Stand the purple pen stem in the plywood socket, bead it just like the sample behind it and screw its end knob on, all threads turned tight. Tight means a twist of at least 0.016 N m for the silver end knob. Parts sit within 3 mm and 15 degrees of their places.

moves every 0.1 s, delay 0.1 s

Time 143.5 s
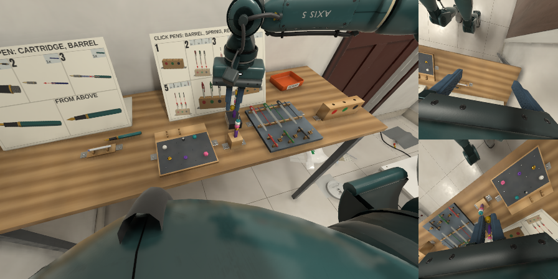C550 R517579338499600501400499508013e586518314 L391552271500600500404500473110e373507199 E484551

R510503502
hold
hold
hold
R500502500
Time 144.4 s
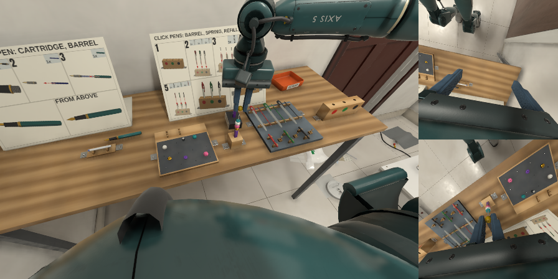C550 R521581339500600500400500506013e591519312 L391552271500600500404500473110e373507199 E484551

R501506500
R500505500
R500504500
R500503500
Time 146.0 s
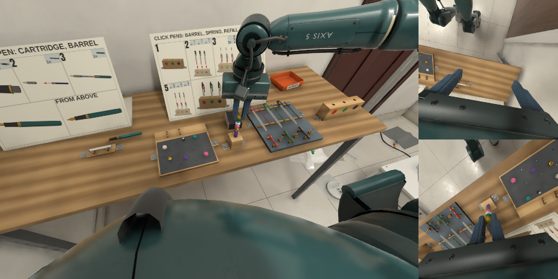C550 R521589339500600500400500507013e590522313 L391552271500600500404500473110e373507199 E484551

hold
hold
hold
R500500500500500500514
R500500500500500500508
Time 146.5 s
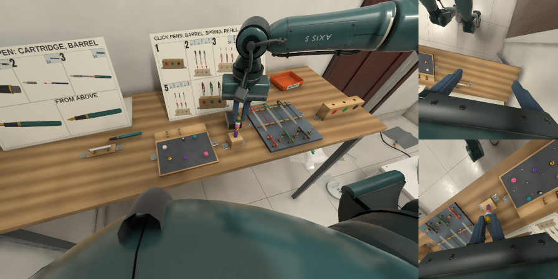C550 R521590339500600500400500507013e590522313 L391552271500600500404500473110e373507199 E484551

hold
hold
R498492500
R496479499
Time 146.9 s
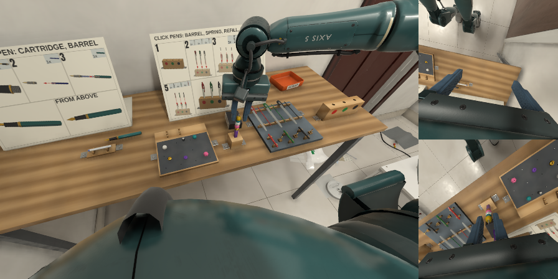C550 R521590339500600500400500507021e590522313 L391552271500600500404500473110e373507199 E484551

R487474496500499500500
R473480491500497500500
R461494487500494500500e469490512
R455506485500492500500e462496515
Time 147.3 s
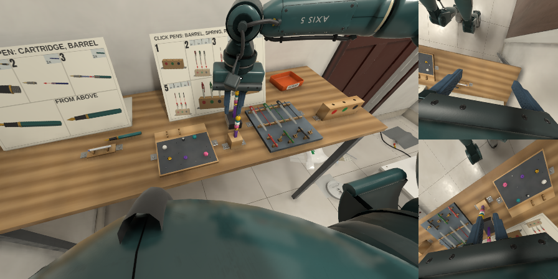C550 R513581336500600500400500503021e586519315 L391552271500600500404500473110e373507199 E484551

R455515485500491500500e459501515
R455520486500491500500e458505514
R457524487500491500500e459507511
R456526487500491501500
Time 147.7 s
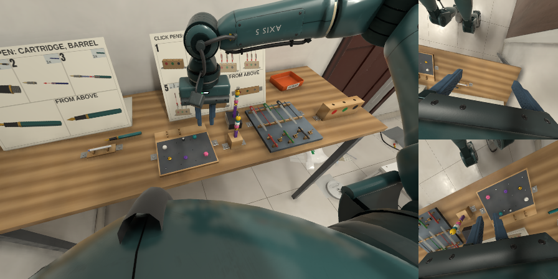C550 R494588330501600500400501491021e569518321 L391552271500600500404500473110e373507199 E484551

R457529487500491501500
R459531488500491501500
R463531489500492500500
R467530490500494500500
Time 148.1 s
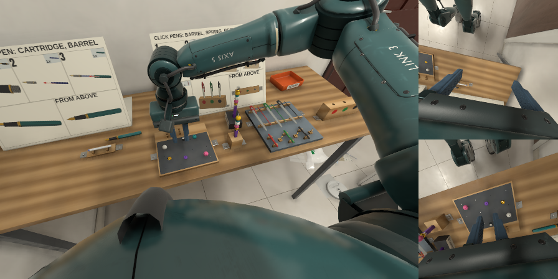C550 R478598326500600500402500479021e551524324 L391552271500600500404500473110e373506199 E484551

R474528493500496501500
R484524496
R492516498
hold
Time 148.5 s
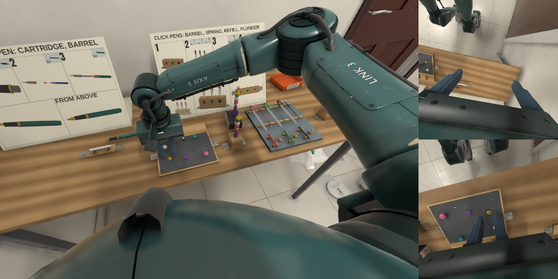C550 R467610323500600500404500473021e539532324 L391552271500600500404500473110e373507199 E484551

hold
R501500500
hold
R500500500
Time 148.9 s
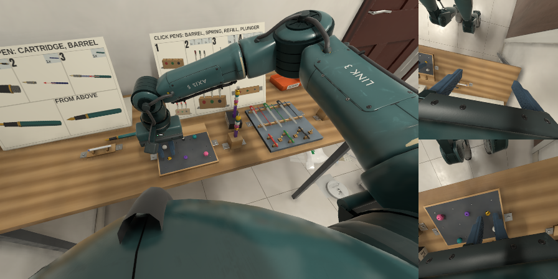C550 R467612323500600500404500473021e538533324 L391552271500600500404500473110e373507199 E484551

R500501500
R500508499
R500515499
R500516499
R500513500
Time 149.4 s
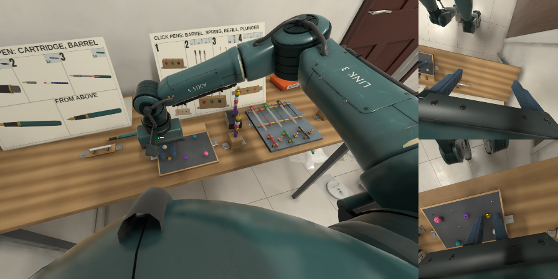C550 R466615322500600500404500473021e537535324 L391552271500600500404500473110e373507199 E484551

R501507500
hold
R500500501
hold
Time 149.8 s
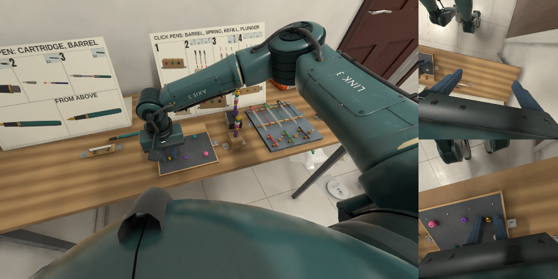C550 R467618322500600500404500473021e537537324 L391552271500600500404500473110e373507199 E484551

R500500500500500500478
hold
R500500500
hold
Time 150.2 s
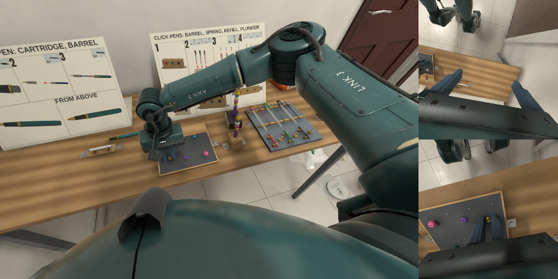C550 R467618322500600500404500473012e537537324 L391552271500600500404500473110e373507199 E484551

hold
hold
R501497500
R507484502
R515469505e519479502
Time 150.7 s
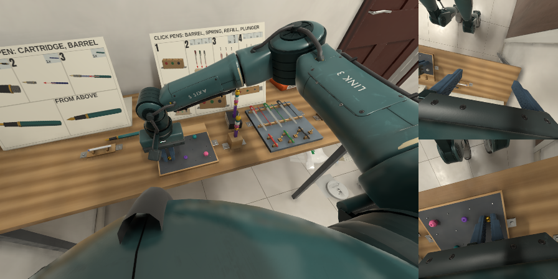C550 R467618322500600500404500473012e537537324 L391552271500600500404500473110e373507199 E484551

R527461508500504500500e531474502
R537462511500508499500e538473500
R541465513499510499500
R542467514499510500500
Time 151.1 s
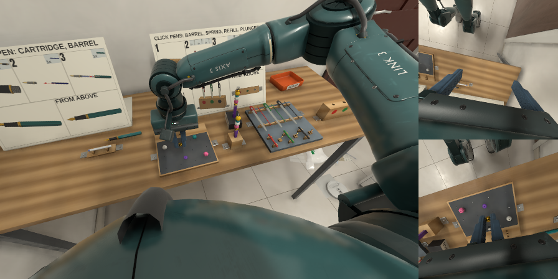C550 R479602326500600501402500480012e549527325 L391552271500600500404500473110e373507199 E484551

R543469514500510500500
R546470514500510499500
R547471515500510499500
R547473515500510499500
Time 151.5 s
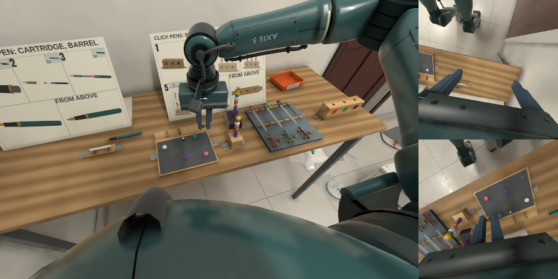C550 R498589332500600500400500495012e569520321 L391552271500600500404500473110e373507199 E484551

R545477515500509499500e540492483
R541482514499507500500e533495484
R532491511
R523499507500501499500
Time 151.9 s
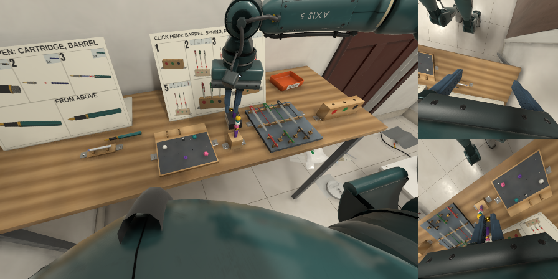C550 R516580338499600500400499506012e586517314 L391552271500600500404500473110e373507199 E484551

R512502504
hold
hold
hold
R500501500
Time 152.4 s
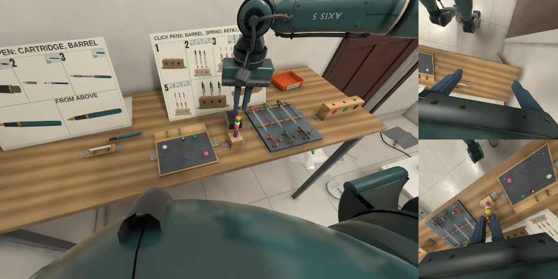C550 R520580339500600500400500506012e590518312 L391552271500600500404500473110e373507199 E484551

R500503500
R500505499
R499506499
R499506499
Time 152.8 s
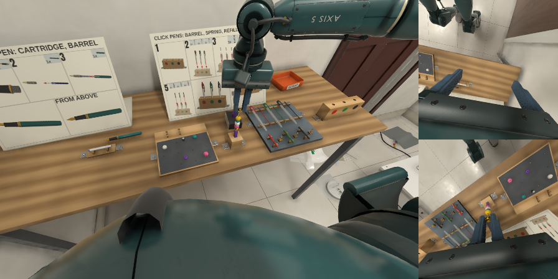C550 R520582339500600500400500506012e590519312 L391552271500600500404500473110e373507199 E484551

R500506500
R500505500
R500504500
hold
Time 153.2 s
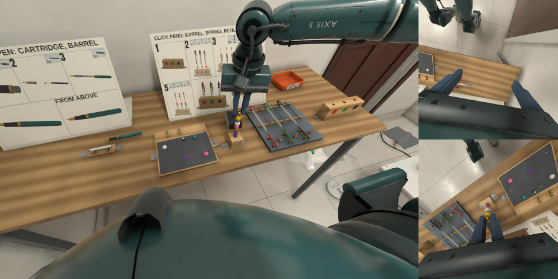C550 R520584339500600500400500507012e590520313 L391552271500600500404500473110e373507199 E484551

R500502500
R500502500
R500502500
R500502500
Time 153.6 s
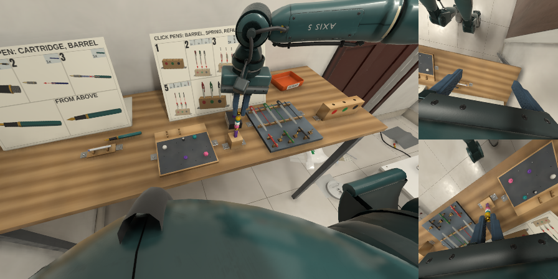C550 R520585339500600500400500507012e590520313 L391552271500600500404500473110e373507199 E484551

R500503500
R500504501
R501505501
R501504500
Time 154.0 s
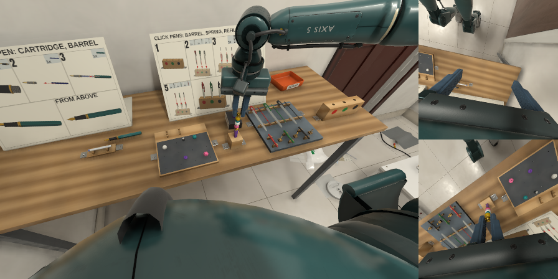C550 R520586339500600500400500507012e590521313 L391552271500600500404500473110e373507199 E484551

hold
hold
hold
hold
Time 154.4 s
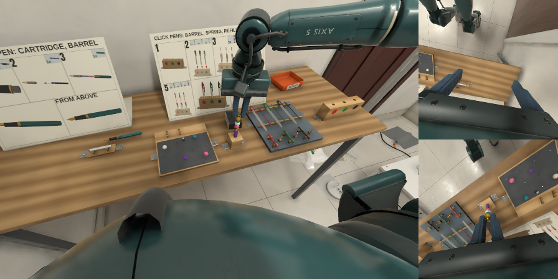C550 R520587339500600500400500506012e590521313 L391552271500600500404500473110e373507199 E484551

R500500500500500500515
R500500500500500500508
hold
hold
R497495500
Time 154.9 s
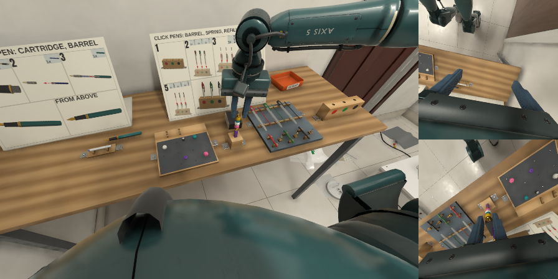C550 R520587339500600500400500507020e590521313 L391552271500600500404500473110e373507199 E484551

R492484500
R482481501
R469491503e473491511
R460506503e463495515
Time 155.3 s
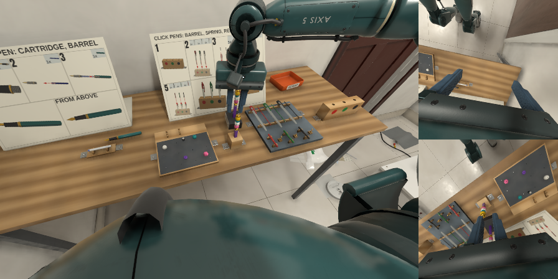C550 R515582339500600500400500506020e587519314 L391552271500600500404500473110e373507199 E484551

R456518503
R456524502
R458528502
R460531502
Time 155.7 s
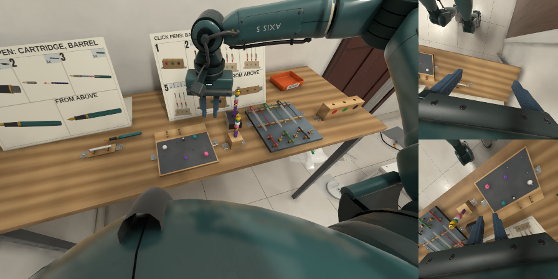C550 R497589340501600500400501506020e570520321 L391552271500600500404500473110e373507199 E484551

R462534503500501501500
R465535504
R470534503
R477530501
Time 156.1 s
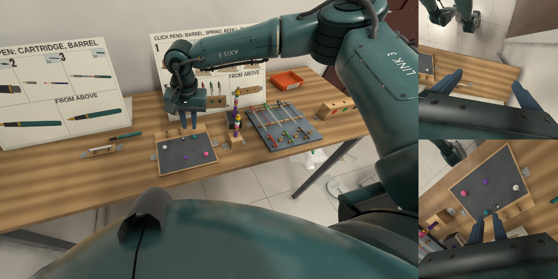C550 R482603342500600499400500507020e554527325 L391552271500600500404500473110e373507199 E484551

R486524501
R493516500e490507500
R498508500e495501500
hold
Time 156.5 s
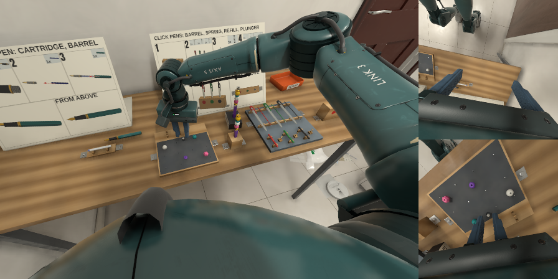C550 R476612342500600500400500507020e546534325 L391552271500600500404500473110e373507199 E484551

hold
R500500500
R500503500500498500500
R500509500500493500500
R501514500500491500500
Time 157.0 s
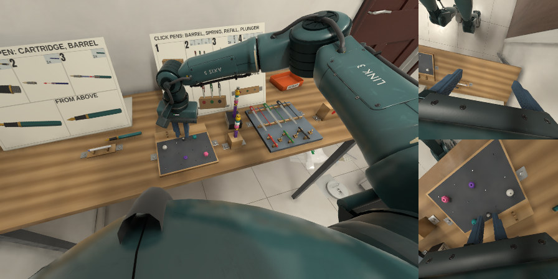C550 R476613342500600500400500506020e546534325 L391552271500600500404500473110e373507199 E484551

R500513501
R500510500
hold
hold
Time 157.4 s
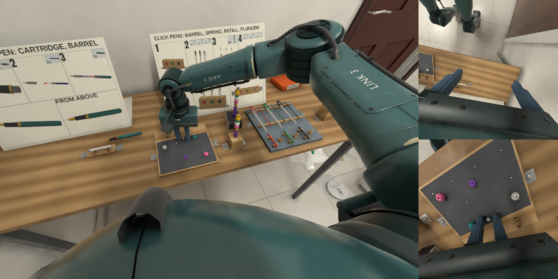C550 R476618342500600500400500498020e545537325 L391552271500600500404500473110e373507199 E484551

hold
R500500500500500500480
hold
hold
hold
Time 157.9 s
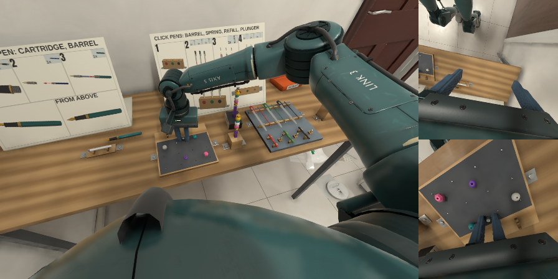C550 R476618342500600500400500498011e545537325 L391552271500600500404500473110e373507199 E484551

hold
hold
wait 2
R503492500
R510475500
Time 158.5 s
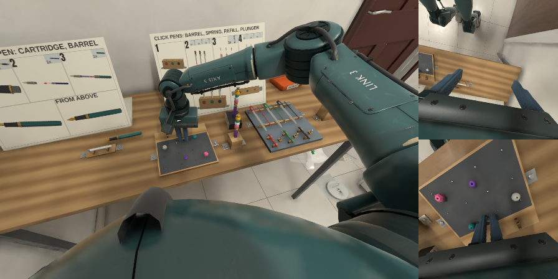C550 R476618342500600500400500499009e545537325 L391552271500600500404500473110e373507199 E484551

R519462499500501500500
R530458498500502500500
R537459498500503499500
R541460499500503499500
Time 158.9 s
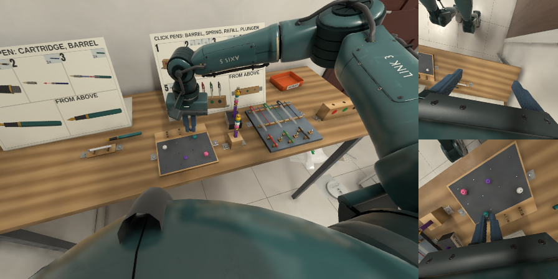C550 R484605342499600500400499500009e554529325 L391552271500600500404500473110e373507199 E484551

R544463498499503500500
R547466499499503500500e546482485
R547470498
R544473498500502499500
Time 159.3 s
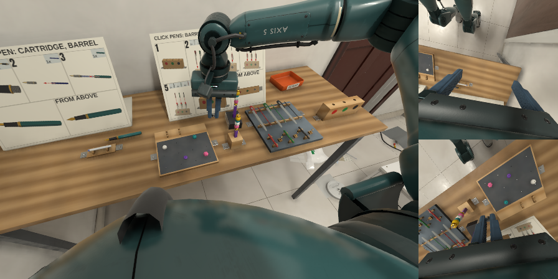C550 R504587341499600501400499505009e573520320 L391552271500600500404500473110e373507199 E484551

R538480498500502499500
R529491498
R519499498
hold
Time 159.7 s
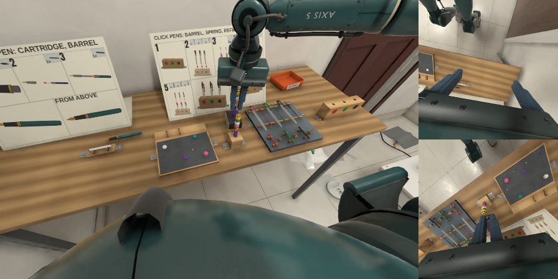C550 R519580339500600500400500506009e588518313 L391552271500600500404500473110e373507199 E484551

hold
hold
R500501500
R501503500
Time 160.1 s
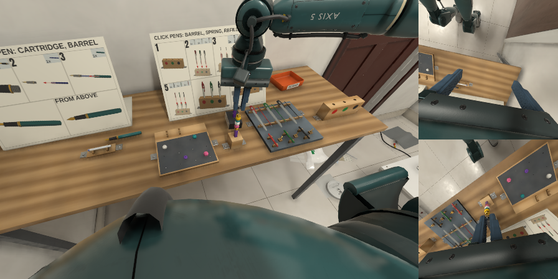C550 R520580339500600500400500506009e590518313 L391552271500600500404500473110e373507199 E484551

R501504499
R501505499
R500504499
R500504499
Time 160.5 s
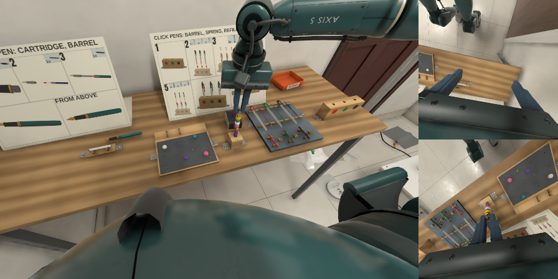C550 R520582339500600500400500506009e590519313 L391552271500600500404500473110e373507199 E484551

R500504500
R500503500
R500503500
hold
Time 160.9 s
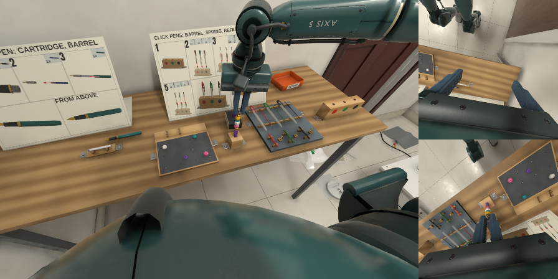C550 R520583339500600500400500507009e590520313 L391552271500600500404500473110e373507199 E484551

R501502499
R500500500
hold
hold
